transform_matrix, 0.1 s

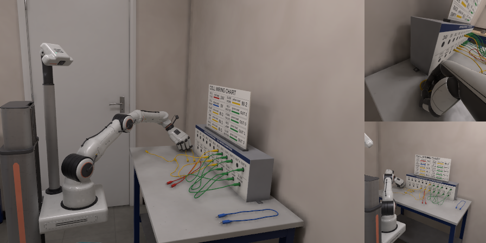R 787 378 -1, 40 14 -91, 33 -95 0, 0, tips 25 56 155, 26 74 158, 9 62 105, -14 57 94, -30 55 84. Base. Camera 66 -1282 573, 37 91 -20, 93 -37 4
matrix: 0.855 0.326 0.403 0.787 0.296 -0.945 0.136 0.378 0.425 0.002 -0.905 -0.001; gripper: 0.000; thumb: 0.025 0.056 0.155; index: 0.026 0.074 0.158; middle: 0.009 0.062 0.105; ring: -0.014 0.057 0.094; little: -0.030 0.055 0.084
base: 0.000 0.000 0.000

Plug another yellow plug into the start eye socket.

matrix: 0.857 0.325 0.400 0.787 0.296 -0.946 0.135 0.378 0.422 0.003 -0.906 -0.004; thumb: 0.026 0.065 0.151; index: 0.028 0.065 0.153; middle: 0.009 0.062 0.100; ring: -0.014 0.057 0.090; little: -0.029 0.056 0.080
